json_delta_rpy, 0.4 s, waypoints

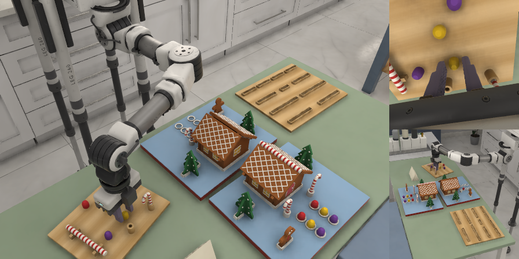R 745 -309 33, 0 0 -100, -28 96 0, 27. Base. Camera 1234 -487 781, -56 47 -68, 65 76 0

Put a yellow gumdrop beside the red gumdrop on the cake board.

{"arm": {"position": {"x": -0.8, "y": 0.7, "z": -5.2}, "rotation": {"roll": -0.2, "pitch": -0.2, "yaw": 0.0}}, "base": {"forward": 0.0, "left": 0.3, "turn_left": 0.0}}
